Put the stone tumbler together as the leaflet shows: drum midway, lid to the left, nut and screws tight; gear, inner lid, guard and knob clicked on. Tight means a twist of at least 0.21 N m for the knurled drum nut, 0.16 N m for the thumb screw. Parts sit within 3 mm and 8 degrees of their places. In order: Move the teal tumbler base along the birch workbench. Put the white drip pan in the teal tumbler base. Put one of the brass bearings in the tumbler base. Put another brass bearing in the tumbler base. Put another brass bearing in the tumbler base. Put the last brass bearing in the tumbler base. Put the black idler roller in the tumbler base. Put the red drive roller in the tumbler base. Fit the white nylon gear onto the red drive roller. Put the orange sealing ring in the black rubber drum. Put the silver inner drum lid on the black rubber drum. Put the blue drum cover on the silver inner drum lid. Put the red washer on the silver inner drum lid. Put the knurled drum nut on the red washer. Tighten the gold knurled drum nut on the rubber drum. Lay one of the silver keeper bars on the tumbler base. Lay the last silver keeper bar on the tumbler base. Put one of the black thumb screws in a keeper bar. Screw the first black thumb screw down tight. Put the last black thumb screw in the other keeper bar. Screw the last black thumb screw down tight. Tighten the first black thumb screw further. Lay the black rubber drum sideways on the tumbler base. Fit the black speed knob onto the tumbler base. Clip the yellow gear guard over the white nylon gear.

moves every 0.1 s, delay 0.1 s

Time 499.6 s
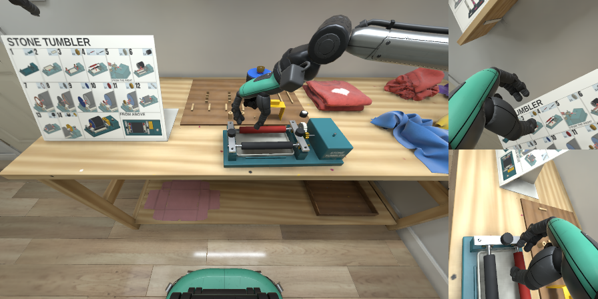C550 R514566330501600500414501551034t515522624i524571625m506571625r490540566l479539559e606517270 L416506343491587548515549414038t515480625i524427625m506427625r490460566l479461559e375516240 E500534

R484503499500480500500e487504513
R484504499500480500500e486507514
R484504499500481501500e485508514
R486506500500482501500
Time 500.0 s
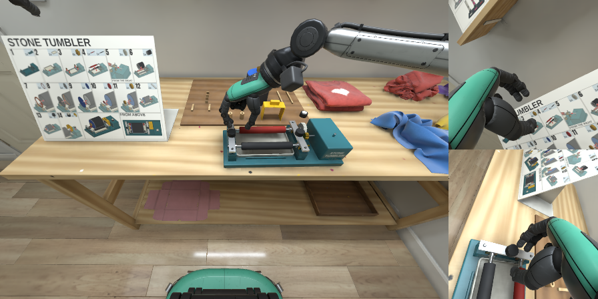C550 R507568329501600500402501522034t515522624i524571625m506571625r490540566l479539559e599520277 L416506343491587548515549414038t515480625i524427625m506427625r490460566l479461559e375516241 E500534

R489506500500487500500
R494508499500493500500
R498506500
hold
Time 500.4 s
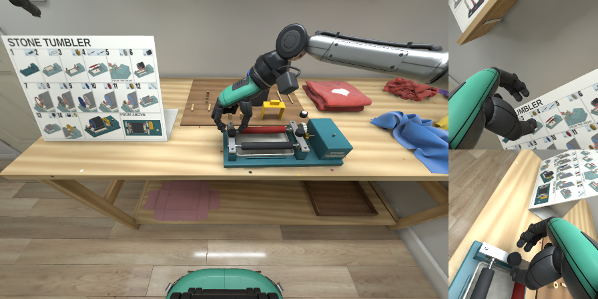C550 R504571329500600500400500509034t515522624i524571625m506571625r490540566l479539559e596523280 L416506344491587548515549414038t515480625i524427625m506427625r490460566l479461559e375516240 E500534

hold
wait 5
R501499500
hold
hold
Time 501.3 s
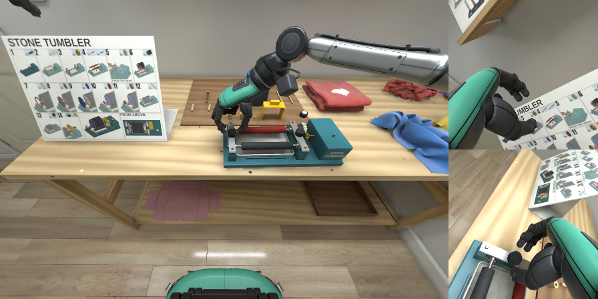C550 R504571330500600500400500510034t515522624i524571625m506571625r490540566l479539559e596523280 L416506344491587548515549414038t515480625i524427625m506427625r490460566l479461559e375516240 E500534

hold
R498501498t500502500m500499500
R496502497500499500500t500507499i500498500m500497499r500500498l500501499
R496504497t499500500i500500501m500499500r500500499l500501500
R498505499t500498500m500501500r500500501l500500501
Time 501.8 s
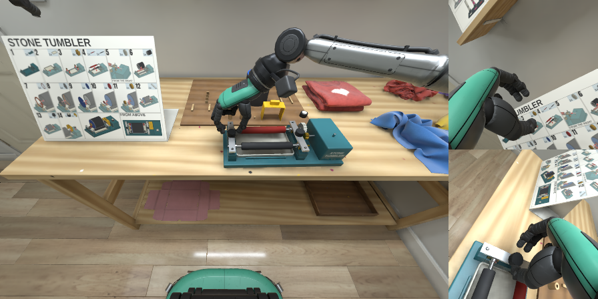C550 R503572329500600500400500509029t515526624i524570625m506570625r490540565l478539559e596523280 L416506344491587548515549414038t515480625i524427625m506427625r490460566l479461559e375516240 E500534

R500506500i500501500r500500501
R500505500
hold
hold
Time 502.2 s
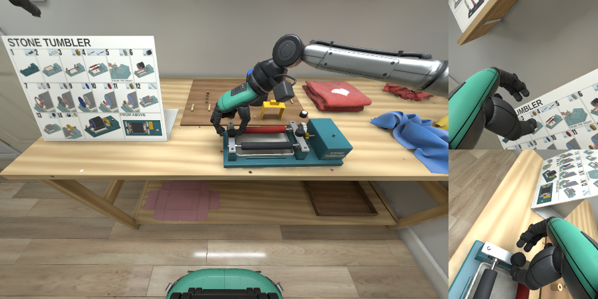C550 R503574329500600500400500509033t515523624i524571625m506571625r490540566l478539560e596524281 L416506344491587548515549414038t515480625i524427625m506427625r490460566l479461559e375516240 E500534

Rt500502500i500497500m500498500
Rt500504500i500495500m500496500
Ri500495500m500496500
Rt500499500i500495500m500496500
Ri500495500m500496500
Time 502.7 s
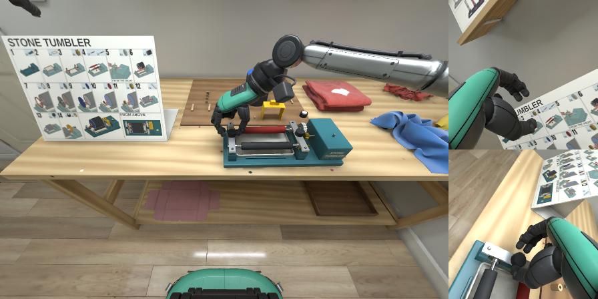C550 R503574329500600500400500509027t515525624i524566625m506568625r490540566l478539560e596524281 L416506344491587548515549414038t515480625i524427625m506427625r490460566l479461559e375516240 E500534

Ri500495500m500496500
Ri500495500m500496500
Ri500495500m500496500
Ri500495500m500496500
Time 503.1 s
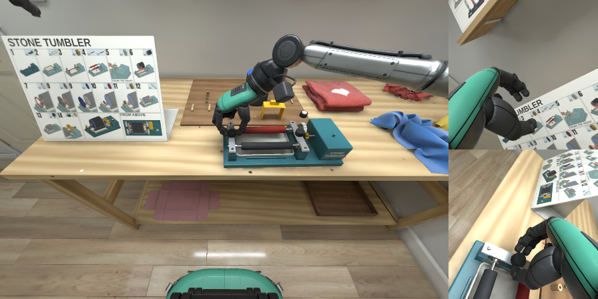C550 R503574329500600500400500509023t515523624i524560626m506562625r490540566l478539560e596524281 L416506344491587548515549414038t515480625i524427625m506427625r490460566l479461559e375516240 E500534

Ri500500499m500496500
R501500500500503499500i500500499m500496500
R501500500500519499500t500501500i500498499m501500500
R501500500500536500500t500509499i499494499m500497498r500500499l501500499e510479489
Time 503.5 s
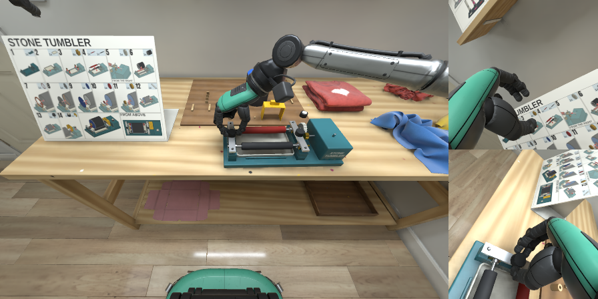C550 R503574329501600500401501512021t515523624i524559625m506559626r490540566l478539560e596523280 L416506344491587548515549414038t515480625i524427625m506427625r490460566l479461559e375516240 E500534

R501499499500545501500t501516497i498491498m499494497r500500497l501500497
R500499499501544501500t502521494i497488496m499490495
R500499499501531500500t503522493i497487495m499488494r500500497l501500497
Rr500500497l501500497
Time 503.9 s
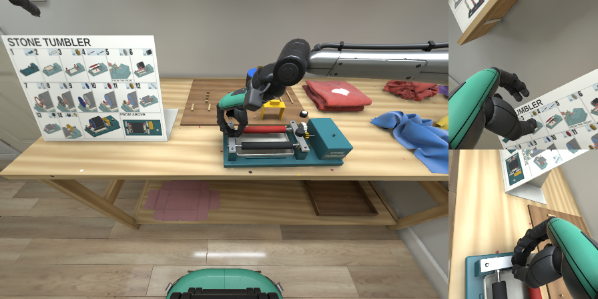C550 R503574329500600500420500560017t514527624i524557626m506559625r490540564l479539557e598515277 L416506344491587548515549414038t515480625i524427625m506427625r490460566l479461559e375516240 E500534

R500499499500503500500r500500497
Rr500500497l500500498
Rr500500497l500500498
R500499499500507500500e497493500
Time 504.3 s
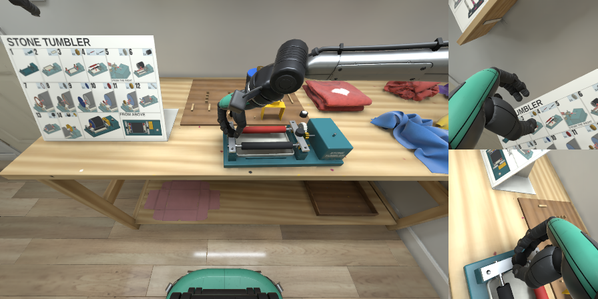C550 R503574329500600500428500569016t514527624i523557626m505559625r490540560l479539554e598513276 L416506344491587548515549414038t515480625i524427625m506427625r490460566l479461559e375516240 E500534

R500500499500523500500t504521494i498487495r500501498l500501498
R500500498500538499500
R500500498500546499500
R499500498500543500500t505520493r499501499l500501499e472486512
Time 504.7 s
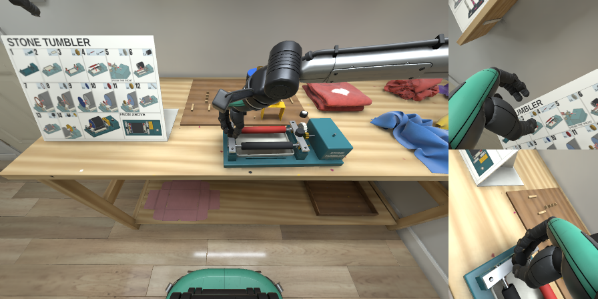C550 R503574329501600500457500590016t513528624i524557626m505560625r491541558l479540552e592508279 L416506344491587548515549414038t515480625i524427625m506427625r490460566l479461559e375516240 E500534

R499499498500527500500
hold
Rr500501499l500501500
hold
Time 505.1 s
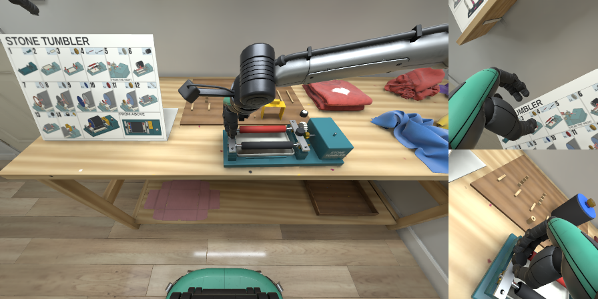C550 R503573329500600500488500599016t514528623i524557626m505560625r490542557l478541551e587506280 L416506343491587548515549414038t515480625i524427625m506427625r490460566l479461559e375516240 E500534

R499499497500501500500
R499500497500514500500t505520494i497486494r500501499
R499500498499531500500
R499500498499544500500e461493514
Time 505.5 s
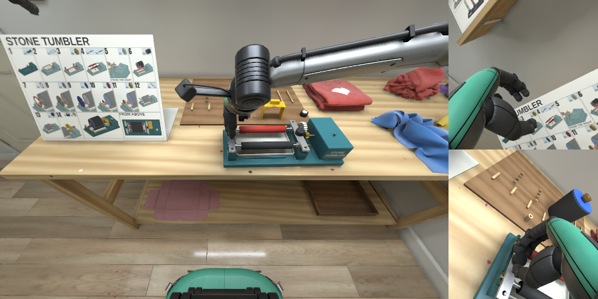C550 R503573329500600501508499600016t514528624i525557625m505559625r490543556l478542551e583505282 L416506343491587548514549414038t515480625i524427625m506427625r490460566l479461559e375516240 E500534

R498499497499548499500
R498499497500536499500
hold
R498499497500504500500
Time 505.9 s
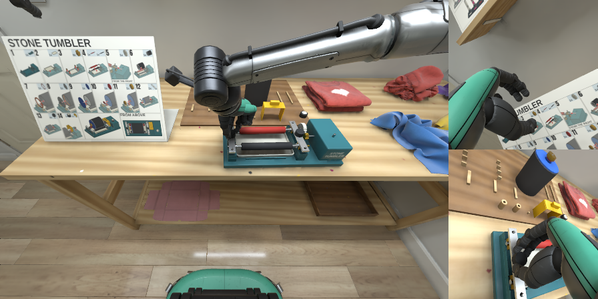C550 R504574329501600501553499585015t514528624i525556625m505560625r490543556l478542551e571505286 L416506344491587548515549414038t515480625i524427625m506427625r490460566l479461559e375516240 E500534

hold
hold
R497499497499496500500t503513497i497491497m500492497
R497499497499489500500t501503499i499498499m500498499e506497497
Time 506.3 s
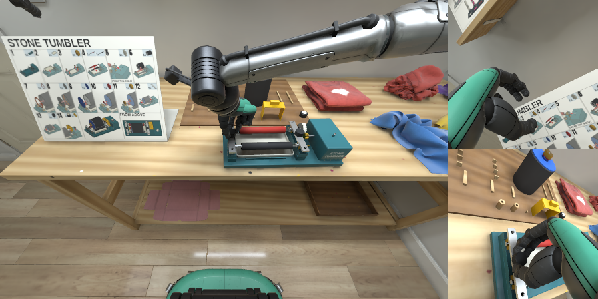C550 R504574329501600501552499585015t515528624i525557625m505560625r490543556l478542551e571505286 L416506344491587548515549414038t515480625i524427625m506427625r490460566l479461559e375516240 E500534

R498500498499473500500t500499500i500501500m500501500
R498500498499457500500t500498500e537502488
R498499498499448501500t500497500i500501500m500501500
R499500498500446501500t500497500i500502500m500501500e545512483
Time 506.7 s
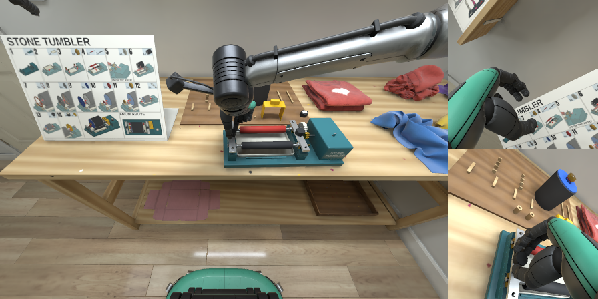C550 R503573329501600500513500599019t515527624i526559626m505563626r490543556l478542551e579504284 L416506343491587548515549414038t515480625i524427625m506427625r490460566l479461559e375516240 E500534

R500500499500447501500t500494500i500509499m500507499r500499502l500499501
R500499499500448501500t500496501i499511500m501508499r500497503l500500503e531514484
R500499500500451501500t500499501r500498506l500499504
R501499501500453501500i499504500m501502500r500499504
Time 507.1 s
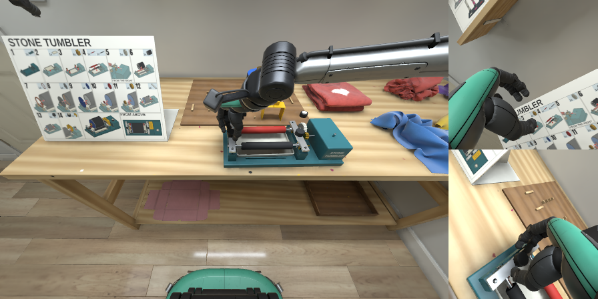C550 R503574329501600500443501582033t514521624i525569625m506570625r490541558l478541553e594509278 L416506344491587548515549414038t515480625i524427625m506427625r490460566l479461559e375516241 E500534

R501500501500455501500i499501500l501497504
R501500501500456501500m500499500r500500502l501498503e502532507
R501500501499455500500r500500502l501499503
R501501500499452500500r500500502
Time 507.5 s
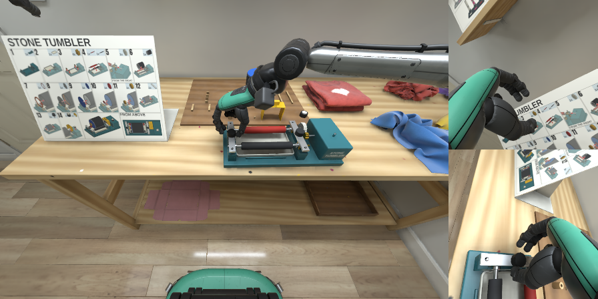C550 R503573329501600501405501533033t515523625i524571626m506571625r490540563l479539558e598518278 L416506343491587548515549414038t515480625i524427625m506427625r490460566l479461559e375516240 E500534

R500499500500455500500t500501500r500500502
R499500499500471501500r500500502l500500501
Rr500500502
hold
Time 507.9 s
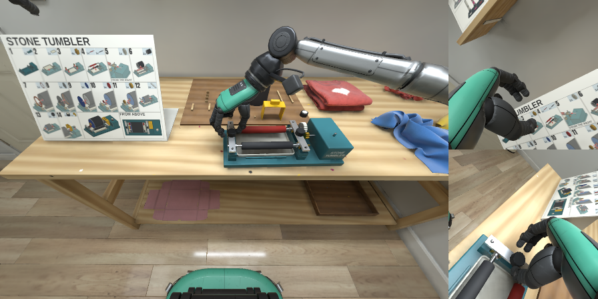C550 R503573329500600500402500483032t515523625i524571626m506570625r490540565l479539559e592527283 L416506343491587548515549414038t515480625i524427625m506427625r490460566l479461559e375516240 E500534

Rt500504500i500495500m500497500
Rt500505500i500494500m500496500
Rt500505500i500494500m500496500
Rt500500499i500494500m500496501
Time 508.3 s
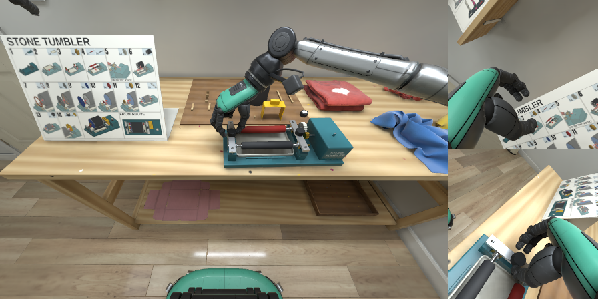C550 R503573329500600500401500483025t515526625i524565626m506567625r490540566l479539560e592527283 L416506343491587548515549414038t515480625i524427625m506427625r490460566l479461559e375516240 E500534

Rt500499500i500494500m500496501
Ri500494500m500495500
Ri500494500m500494500
Ri500498500m500494500
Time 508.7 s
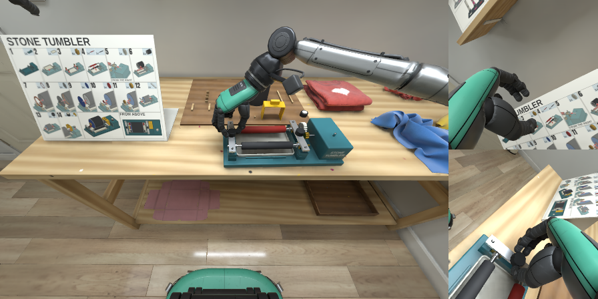C550 R503573329500600500401500483021t515524625i524559626m506561626r490540566l479539560e592527284 L416506343491587548515549414038t515480625i524427625m506427625r490460566l479461559e375516240 E500534

R501500500500506499500m500494499
R501500500500526499500i499500499m500496499e514488490
R501500500500544500500t501511498i499493498m500496498r500500499
R501499499500549501500t502520495i498489497m500492496r500500497l501501498
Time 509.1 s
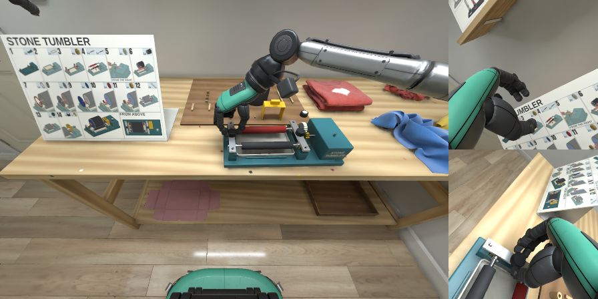C550 R503574329501600500401501514018t514525625i524558626m506558626r490540566l479539560e596523280 L416506343491587548515549414038t515480625i524427625m506427625r490460566l479461559e375516240 E500534

R501499499500547501500t503528491i497485495m499488494
R500499499501533501500t504526491m499487493r500500497l501500497e504478492
R500499499501516501500t505525492r500500497l500500498
Rt506525492r500500497l500500498
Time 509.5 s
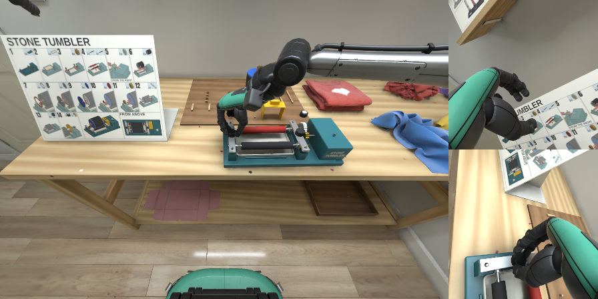C550 R503574329500600500418500557016t512527624i524557626m506558626r490540562l479539556e599516277 L416506343491587548515549414038t515480625i524427625m506427625r490460566l479461559e375516240 E500534

Rr500500497l500500498
hold
R499499498500505499500r500501497l500501498
R499500498500522499500
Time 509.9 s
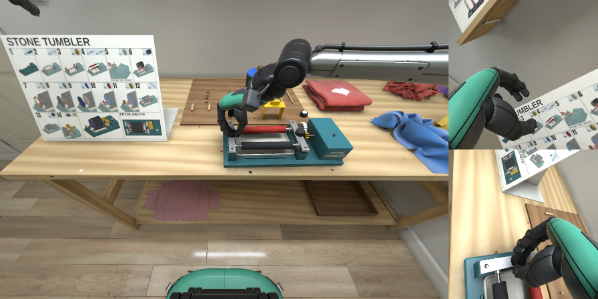C550 R503573329500600500419500559016t513527624i524557626m506558626r490540559l479540554e599516277 L416506343491587548515549414038t515480625i524427625m506427625r490460566l479461559e375516240 E500534

R500500498500537500500l500501498
R500500498500546500500
R499500498500544500500t507525492i496485494r499501499l500501498
R499499498500529500500
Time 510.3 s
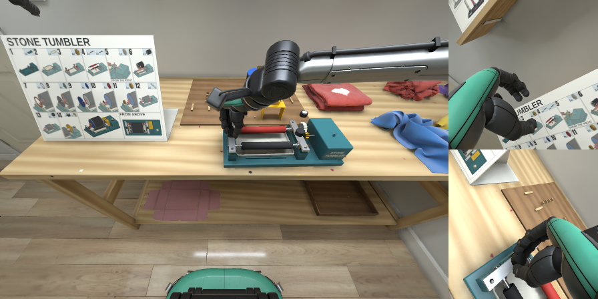C550 R503574329500600500463500593016t513528624i524557626m506559626r490541557l478541552e593511279 L416506343491587548515549414038t515480625i524427625m506427625r490460566l479461559e375516240 E500534

hold
Rr500501499
hold
hold
R498500497500512499500e490493504
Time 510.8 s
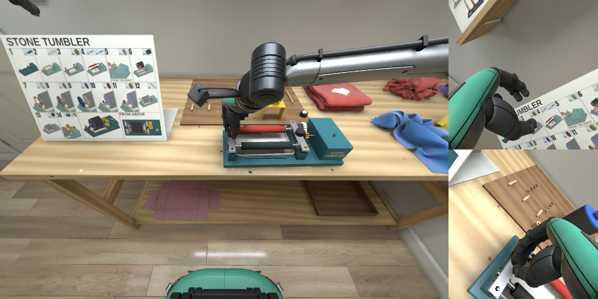C550 R503573329500600500473500596016t513527624i523558626m506559626r490542556l478542551e592510280 L416506343491587548514549414038t515480625i524427625m506427625r490460566l479461559e375516240 E500534

R498500497500530500500
R498500497500543500500e463488514
R498500497500548500500
R498500497500537499500
